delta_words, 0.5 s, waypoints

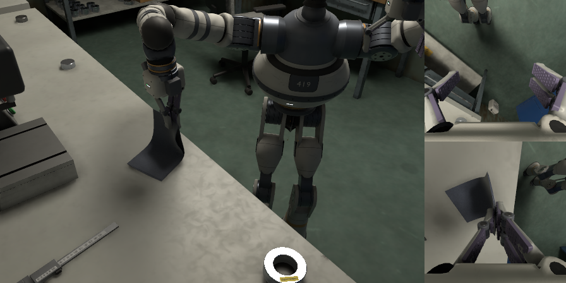R -98 541 783, 6 100 4, 79 -8 61, 3. L 454 408 897, 0 100 0, 99 0 -13, 120. Camera 642, 0 61 79, 100 -1 0

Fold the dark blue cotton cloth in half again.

R left 50 down 37 near 38 tipaway 5 tipright 6 close 3 L right 0 tipaway 0
